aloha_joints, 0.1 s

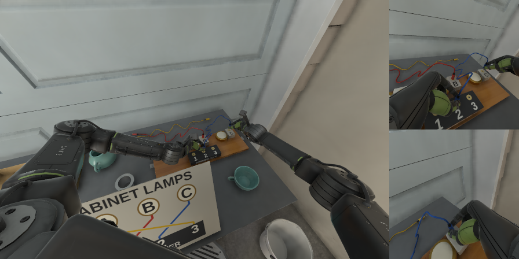R joints 64 14 -82 52 -144 24 -80, 706 -10 88, 25 68 -69, 93 -35 -1, 0, tips 12 36 124, 16 58 125, 7 44 66, -10 42 59, -21 41 53. L joints 67 48 -104 113 1 -52 151, 509 108 91, 33 -63 -70, -87 -49 4, 0, tips 13 -35 124, 17 -57 126, 7 -44 66, -10 -42 59, -22 -40 54. Torso joints 474. Base. Head 17 46. Camera 102 25 644, 66 20 -72, 29 -96 0
[1.161, 0.833, -1.807, 1.968, 0.016, -0.903, 2.636, 0.00, 0.013, -0.035, 0.124, 0.017, -0.057, 0.126, 0.007, -0.044, 0.066, -0.010, -0.042, 0.059, -0.022, -0.040, 0.054, 1.115, 0.246, -1.435, 0.907, -2.520, 0.419, -1.389, 0.00, 0.012, 0.036, 0.124, 0.016, 0.058, 0.125, 0.007, 0.044, 0.066, -0.010, 0.042, 0.059, -0.021, 0.041, 0.053, 0.474, 0.000, 0.000, 0.000, 0.299, 0.799]

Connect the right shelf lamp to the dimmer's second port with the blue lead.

[1.159, 0.832, -1.806, 1.962, 0.014, -0.897, 2.637, 0.00, 0.014, -0.042, 0.123, 0.017, -0.051, 0.124, 0.007, -0.044, 0.065, -0.010, -0.042, 0.059, -0.022, -0.040, 0.054, 1.120, 0.245, -1.447, 0.894, -2.462, 0.402, -1.412, 0.01, 0.014, 0.042, 0.123, 0.017, 0.053, 0.123, 0.007, 0.044, 0.066, -0.010, 0.042, 0.059, -0.021, 0.041, 0.053, 0.474, 0.000, 0.000, 0.000, 0.298, 0.798]
